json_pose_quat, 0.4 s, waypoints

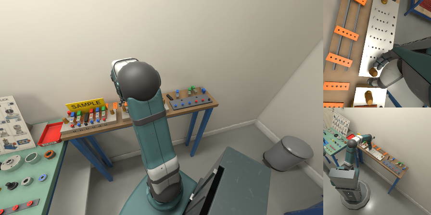R 511 -196 61, 56 23 -80, -74 -30 -60, 37, tips 15 21 125, 24 72 125, 6 73 125. Base. Head -53 44. Camera -11 107 600, 43 -57 -69, -80 -60 0
{"arm": {"position": [0.511, -0.196, 0.061], "rotation": [0.263, -0.787, 0.529, -0.178], "gripper": 0.037, "thumb": [0.015, 0.021, 0.125], "index": [0.024, 0.072, 0.125], "middle": [0.006, 0.073, 0.125]}, "base": [0.000, 0.000, 0.000], "head": [-0.924, 0.768]}

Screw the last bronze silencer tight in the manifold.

{"arm": {"position": [0.513, -0.198, 0.065], "rotation": [0.312, -0.933, 0.171, -0.058], "index": [0.023, 0.072, 0.125]}}
